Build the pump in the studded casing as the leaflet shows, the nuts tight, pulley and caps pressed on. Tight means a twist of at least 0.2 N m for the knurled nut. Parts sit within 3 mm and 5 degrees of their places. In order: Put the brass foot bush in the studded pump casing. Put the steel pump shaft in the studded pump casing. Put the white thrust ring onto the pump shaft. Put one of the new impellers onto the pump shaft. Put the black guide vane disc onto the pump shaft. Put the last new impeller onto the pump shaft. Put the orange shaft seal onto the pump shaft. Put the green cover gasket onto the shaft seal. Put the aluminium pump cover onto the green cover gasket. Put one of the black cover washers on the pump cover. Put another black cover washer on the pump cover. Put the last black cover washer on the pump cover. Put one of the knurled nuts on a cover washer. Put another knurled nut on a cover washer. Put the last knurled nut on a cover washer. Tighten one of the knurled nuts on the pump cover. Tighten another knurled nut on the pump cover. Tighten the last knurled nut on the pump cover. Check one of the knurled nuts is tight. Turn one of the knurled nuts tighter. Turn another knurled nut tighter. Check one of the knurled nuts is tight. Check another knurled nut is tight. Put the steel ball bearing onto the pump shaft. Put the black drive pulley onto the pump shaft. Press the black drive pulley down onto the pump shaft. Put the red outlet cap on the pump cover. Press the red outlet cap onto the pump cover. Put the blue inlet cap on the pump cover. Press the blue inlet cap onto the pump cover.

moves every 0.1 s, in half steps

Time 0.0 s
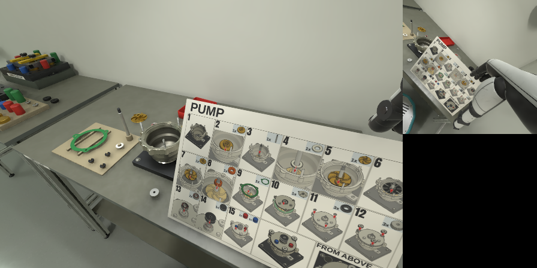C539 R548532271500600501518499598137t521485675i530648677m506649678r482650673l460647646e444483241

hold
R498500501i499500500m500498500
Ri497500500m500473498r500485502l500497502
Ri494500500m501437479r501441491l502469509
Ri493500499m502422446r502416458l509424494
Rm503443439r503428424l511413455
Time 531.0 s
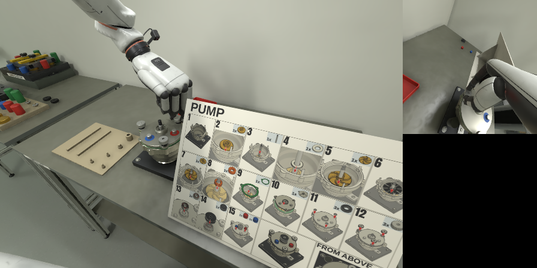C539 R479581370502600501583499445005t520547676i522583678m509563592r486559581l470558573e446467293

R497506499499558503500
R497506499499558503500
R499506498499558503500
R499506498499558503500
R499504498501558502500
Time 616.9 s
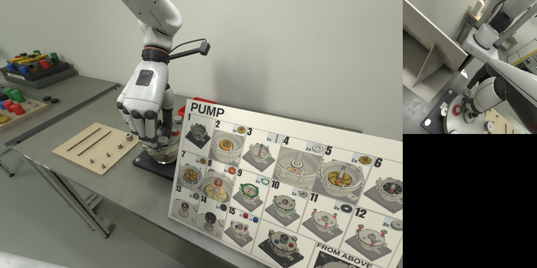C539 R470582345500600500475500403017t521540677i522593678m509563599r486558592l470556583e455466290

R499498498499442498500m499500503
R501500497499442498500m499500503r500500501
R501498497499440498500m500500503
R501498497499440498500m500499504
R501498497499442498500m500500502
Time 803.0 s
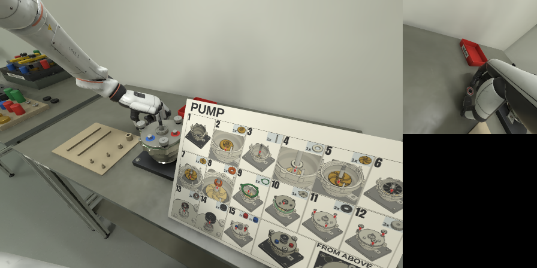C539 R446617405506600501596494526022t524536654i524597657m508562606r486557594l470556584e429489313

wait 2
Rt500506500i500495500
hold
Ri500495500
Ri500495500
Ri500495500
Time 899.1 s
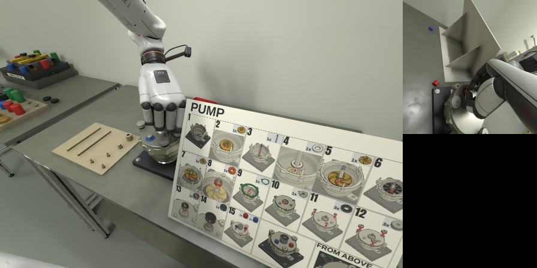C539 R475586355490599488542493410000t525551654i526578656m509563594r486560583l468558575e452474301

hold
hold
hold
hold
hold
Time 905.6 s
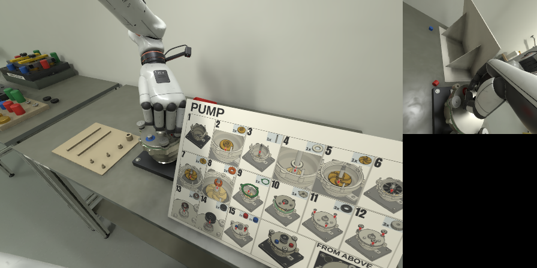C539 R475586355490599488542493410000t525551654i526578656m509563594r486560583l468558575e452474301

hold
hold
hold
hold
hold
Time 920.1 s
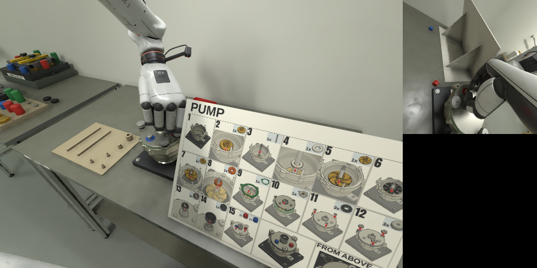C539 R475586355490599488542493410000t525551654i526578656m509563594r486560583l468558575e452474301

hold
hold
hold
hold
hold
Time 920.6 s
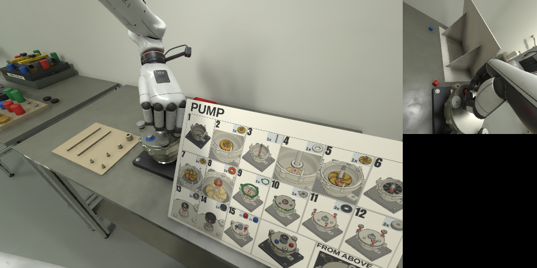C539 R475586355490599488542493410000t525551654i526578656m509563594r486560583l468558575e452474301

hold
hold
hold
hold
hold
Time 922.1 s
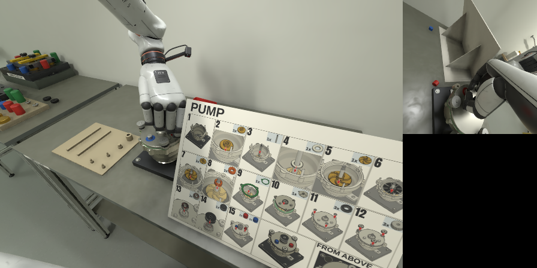C539 R475586355490599488542493410000t525551654i526578656m509563594r486560583l468558575e452474301

hold
hold
hold
hold
hold
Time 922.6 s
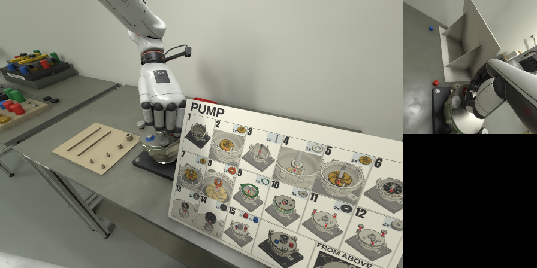C539 R475586355490599488542493410000t525551654i526578656m509563594r486560583l468558575e452474301

hold
hold
hold
hold
hold
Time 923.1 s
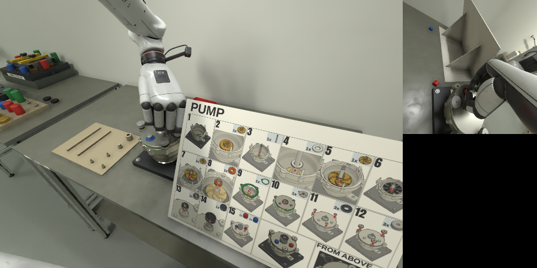C539 R475586355490599488542493410000t525551654i526578656m509563594r486560583l468558575e452474301

hold
hold
hold
hold
hold
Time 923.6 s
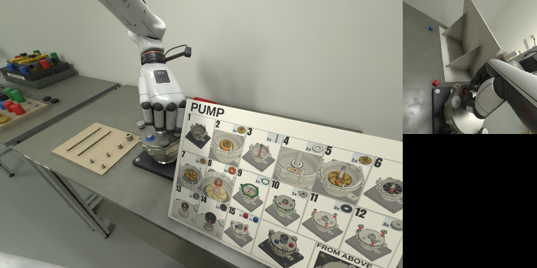C539 R475586355490599488542493410000t525551654i526578656m509563594r486560583l468558575e452474301

hold
hold
hold
hold
hold
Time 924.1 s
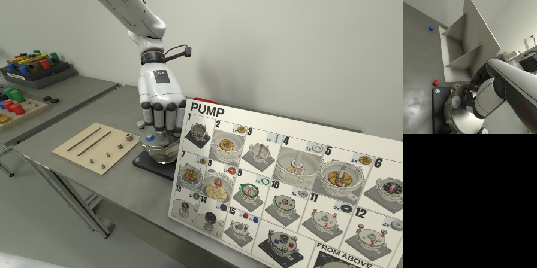C539 R475586355490599488542493410000t525551654i526578656m509563594r486560583l468558575e452474301

hold
hold
hold
hold
hold
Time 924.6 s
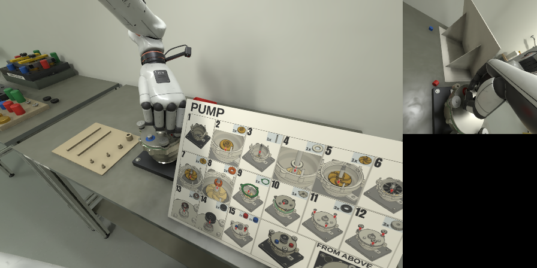C539 R475586355490599488542493410000t525551654i526578656m509563594r486560583l468558575e452474301

hold
hold
hold
hold
hold
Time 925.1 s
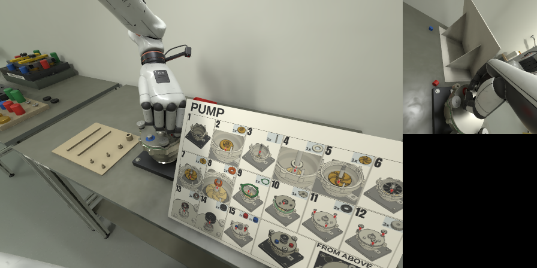C539 R475586355490599488542493410000t525551654i526578656m509563594r486560583l468558575e452474301

hold
hold
hold
hold
hold
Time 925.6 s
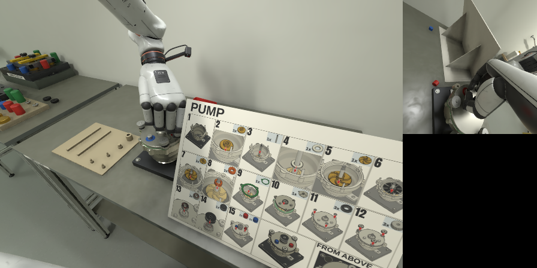C539 R475586355490599488542493410000t525551654i526578656m509563594r486560583l468558575e452474301

hold
hold
hold
hold
hold
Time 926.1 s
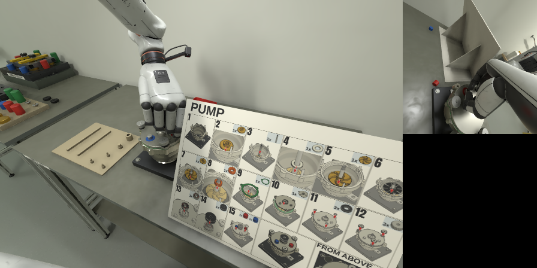C539 R475586355490599488542493410000t525551654i526578656m509563594r486560583l468558575e452474301

hold
hold
hold
hold
hold
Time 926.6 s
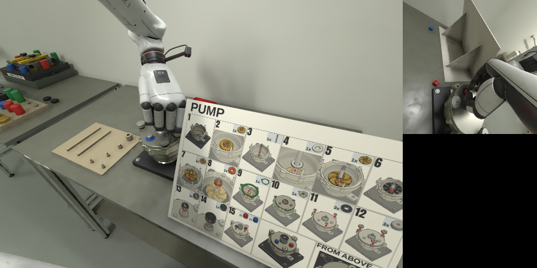C539 R475586355490599488542493410000t525551654i526578656m509563594r486560583l468558575e452474301

hold
hold
hold
hold
hold
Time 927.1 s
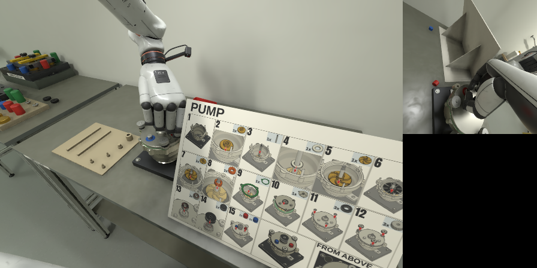C539 R475586355490599488542493410000t525551654i526578656m509563594r486560583l468558575e452474301

hold
hold
hold
hold
R504502498
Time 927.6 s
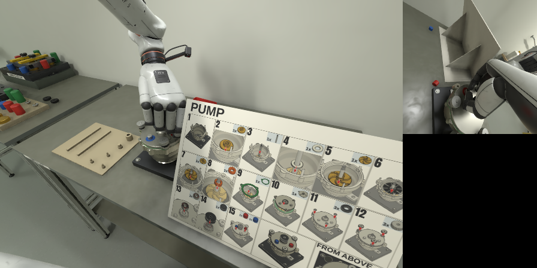C539 R475586355490599488542493410000t525551654i526578656m509563594r486560583l468558575e452474301

R504498498i500498499m500500502r500499502l502499502
R503496501t499502500i500501500m500499507r500498506l502498505
R503492501i500502500m500500509r500499508l502498508
R504486498i500502500m499500509r500499508l501499507
R503478496m499500506
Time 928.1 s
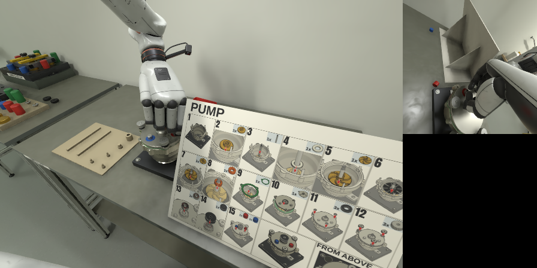C539 R476584355491599488543493410000t525552655i526580657m509562604r486558592l470556584e452473300

R504474498
R505472502t499498500i499503500
R516470505500504500500t499496500i499503500
R528470510499506503500t500497500
R534480514498512505500t500497500i499503500
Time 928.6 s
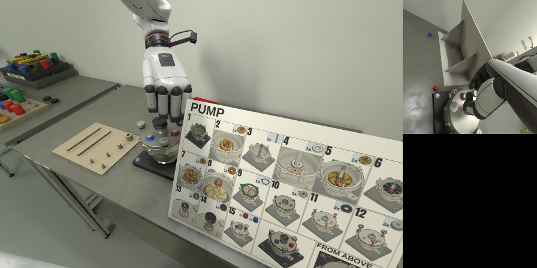C539 R480576357489599488540494408002t524550655i525583657m509562605r486557593l470556584e454472299

R538490517498516505500i500502500
R538498517498518505500t500496500i499504500
R536500517498520505500t500498500i500502500
R534500514499520507500t500497500i499503500
R531502509500518509500i500502500
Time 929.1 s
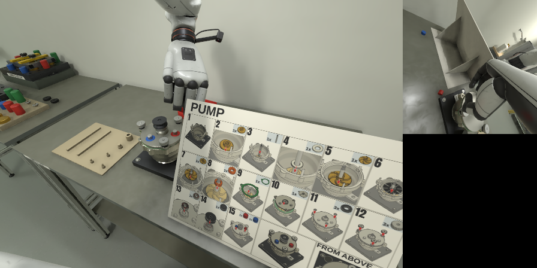C539 R489576362481597489523494403008t524546654i525588657m509562605r486557593l470556584e462480305

R532506506500516509500t500498500
R533512503499516512500t500498500i500501500
R532516501500516513500i500501500
R532520501500516513500t500498500i499502499
R527522500499516512500
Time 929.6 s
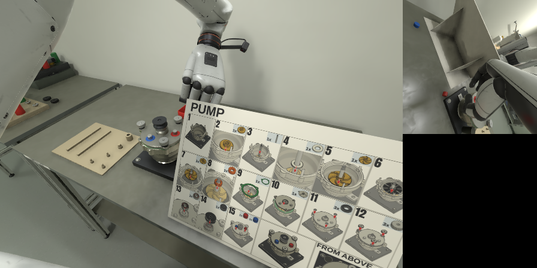C539 R497580364468594492508494401011t524543654i525590656m509562605r486557593l470556584e472489309

R522526500501516511500
R518528500502516513500t500499500i500501500
R514530497500514513500
R509530495500512513500
R505532497502508513500
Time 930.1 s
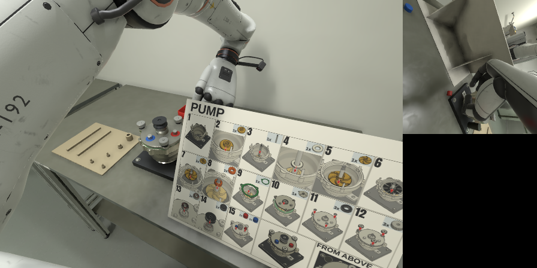C539 R500588364456590496496494400013t524542654i525591656m509562605r486557593l470556584e481498311

R503536496503506514500
R499544494503504514500
R498548492503504514500
R495548491503504514500
R497546490502504513500
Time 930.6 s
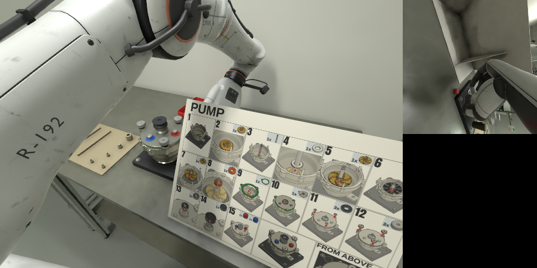C539 R499601362444583500493494400013t524542654i525591656m509562605r486557593l470556584e486506313

R495540491502502513500
R493530495503502510500
R494522496
R496510497
R498502496500500500500
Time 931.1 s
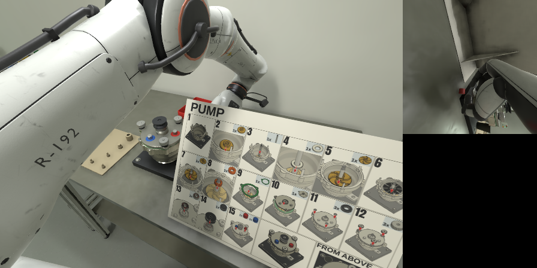C539 R498607362439579501492495400013t524542654i525591656m509562605r486557593l470556584e488512313

hold
hold
R499500498
R497502499501500502500
R496506500
R495508498501500502500
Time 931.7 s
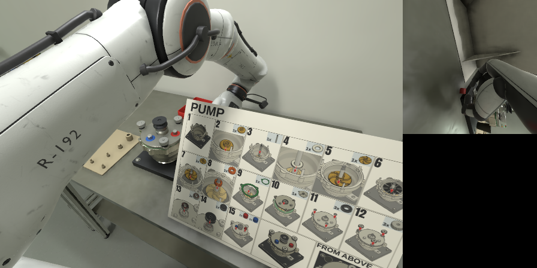C539 R498608362438578501492495400013t524542654i525591656m509562605r486557593l470556584e489512314

R495510498501500502500
R495510498501500502500
R495512498501500502500
R495512498501500502500
R497512499501500502500
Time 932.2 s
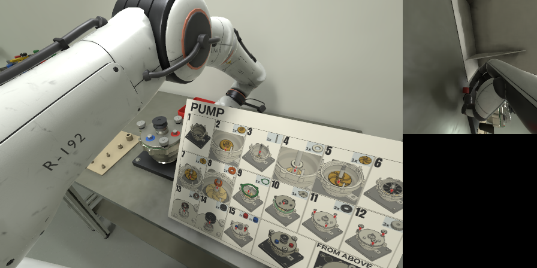C539 R496612362436577501492495400013t524542654i525591656m509562605r486557593l470556584e489515314

R497512499
R496510497
R496508497
R499506498
R499504498
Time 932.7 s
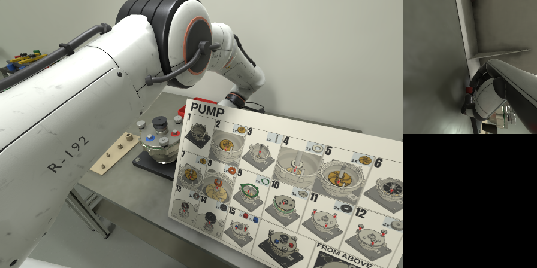C539 R496615362436577502492495400013t524542654i525591656m509562605r486557593l470556584e489516315

hold
hold
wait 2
R499502498
R498504496
hold
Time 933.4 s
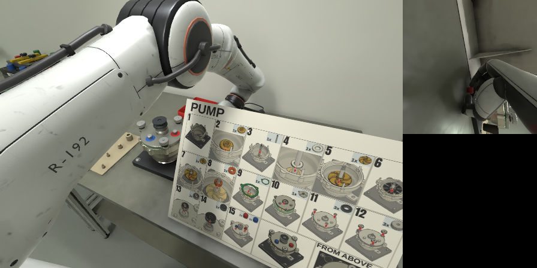C539 R496615362436577502492495400013t524542654i525591656m509562605r486557593l470556584e489517315

hold
Rt501500501
Rt501503501i500498501
Rt501505500i501496500
Ri501495500
Ri501495500
Rt500502500i500495500
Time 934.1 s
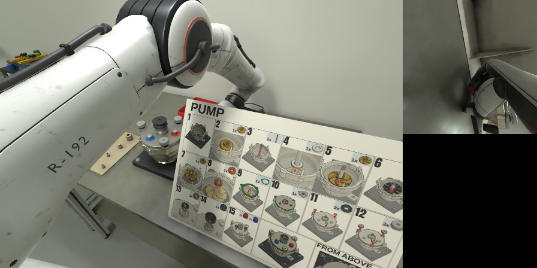C539 R496615362436577502492495400006t524547654i526586657m509562605r486557593l470556584e489516315

hold
Rt500502501i500495500
Rt500503500
hold
Rt501500499i500499499
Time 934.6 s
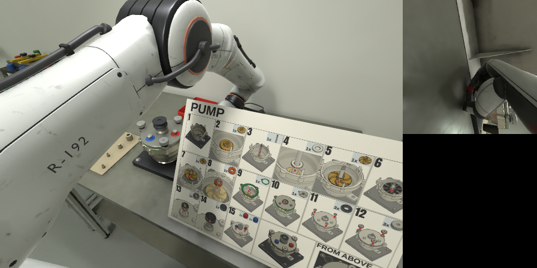C539 R496615361436577502492495400002t524549654i525583657m509562605r486557593l470556584e489516315

Rt501501499i501497498m500500497r500500498l500500498
Rm500500495r500500496l501500496
Rt500502500i500496499
Rm500500495r500500496l501501496
Ri500497499m500500496r500500496l500500497
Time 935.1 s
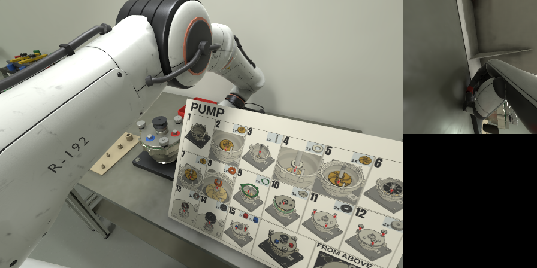C539 R496615361436577502492495400002t524549654i526582657m509562599r486557588l470556580e489516315

Rm500500496r499500496l500501497
R499498498m500501496r499501497l500501497
R502496499
R502492499r500502498
R504490498t500501500m500500501r500501500
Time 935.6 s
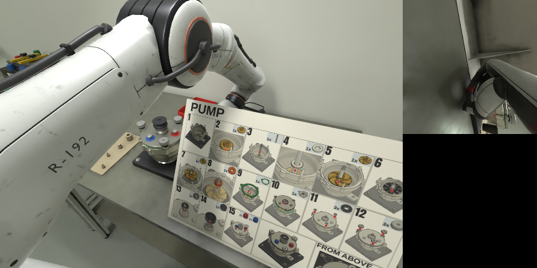C539 R496615362436577502492495400002t524549654i526582657m509563594r486559584l470558576e489516315

R506492499l500500501
R508494498m500500502r500500501
hold
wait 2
R499498498
hold
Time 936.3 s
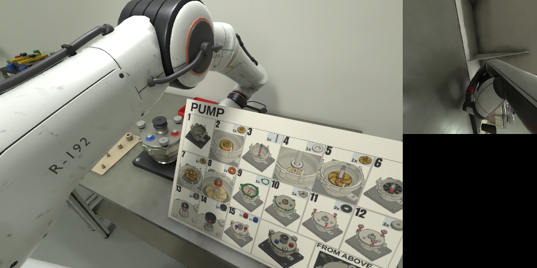C539 R498614362436577502492495400002t524549654i526582657m509562596r486559585l469558577e490517314

R502496499499500498500
R507494501500500496500
R513492503500498491500
R515488503499496489500
R516488505498494487500
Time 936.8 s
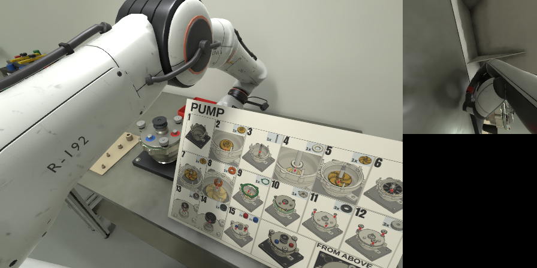C539 R501612362441581500494495400002t524549654i526582657m509562596r486559585l469558577e489516315

R520492508498494483500
R515496508501492484500
R513496507502490486500
R513496507500488487500
R514496509500488487500
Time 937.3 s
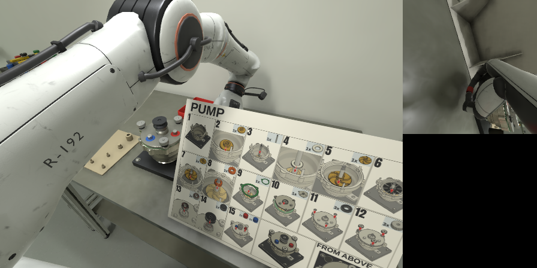C539 R506612365453588495502495400002t524549654i526582657m509562596r486559585l469558577e486516316

R513498507502488486500
R512498505502488486500
R512496505500490487500
R511498508500490487500
R511498508502488486500
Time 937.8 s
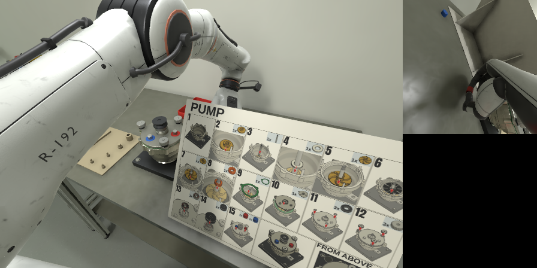C539 R511612367466593491512495401002t524549654i526582657m509562596r486559585l469558577e483515318

R510498506502488486500
R508498507500488487500
R509500509501488488500
R509500509503486489500
R510500506504484491500
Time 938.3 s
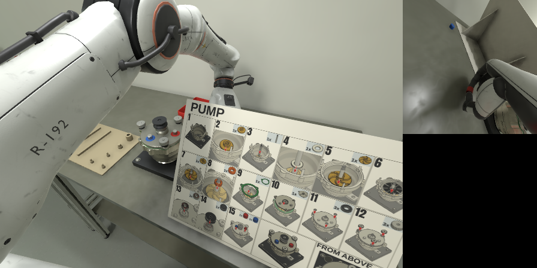C539 R514613369477597489524494403002t524549654i526582657m509562596r486559585l469558577e479513319

R508500507503484492500
R506502508503486492500
R506504508502486490500
R507504505502484490500
R505504504503486492500
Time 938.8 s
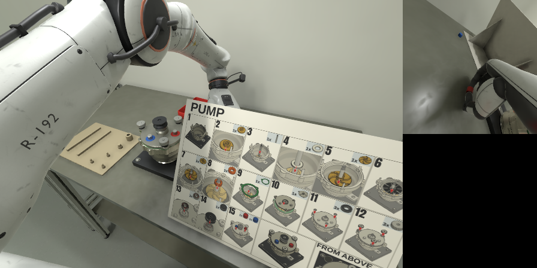C539 R517614371486598487538493408002t524549654i526582657m509562596r486559585l469558577e475511320

R503502505504488494500
R502500504503492496500
R503500501503494496500
R502504499
R499506498
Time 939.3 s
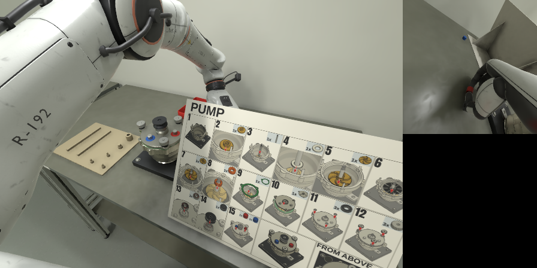C539 R518615372490599489543494410002t524549654i526582657m509562596r486559585l469558577e474508319

R499506498
R499504498
hold
hold
R499498498
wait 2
R499500498
R499502498
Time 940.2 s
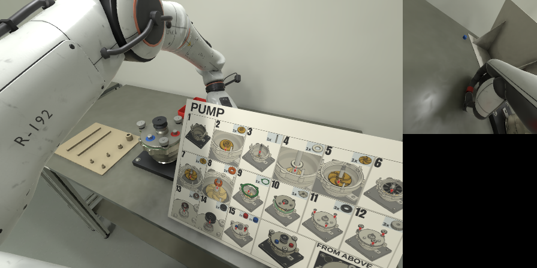C539 R517616372490599489543494410002t524549654i526582657m509562596r486559585l469558577e474509320

hold
Ri500498499
Rt500501500i500499500
Rt500499500i500501500
Rt500498500i500501500
Rt500497500i500502500
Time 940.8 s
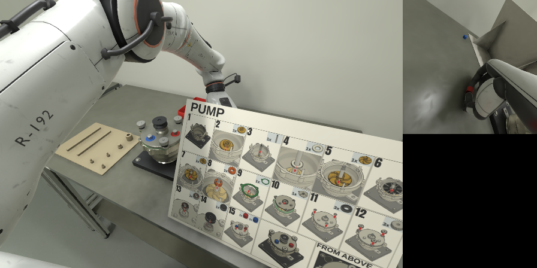C539 R517617372490599489543494410004t524548655i526583657m509563596r486559585l469558577e474509320

Rt500497500i499503500
Rt500499500i499504500m500500503r500500503l500499502
Rr500499506l501498504
Rm500500503r500499507l501498504
Rt500495500i499505499m500500503r500498504l501498504
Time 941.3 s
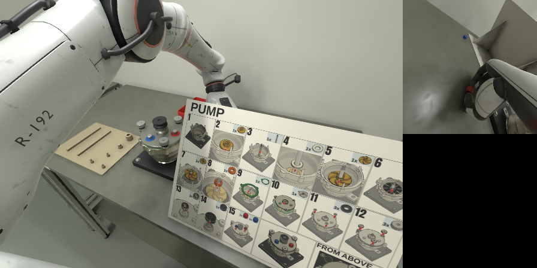C539 R517617372490599489543494410008t524546655i525588657m509562599r486557592l470555581e474509320

Rm500500503r500500503l500500503
Rt500496500m500500503
Ri500501500m500500503r500500501l500501502
Rm500500503
Rt500498500i500501500
Rt500494500i499505500m500500502
R501494497i499505500
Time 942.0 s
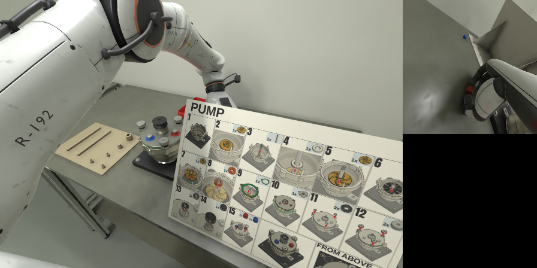C539 R517617372490599489543494410017t524539654i524593656m509562605r486557594l470556585e474509320

R501492497t500496500
R499492498
hold
hold
hold
R504498494
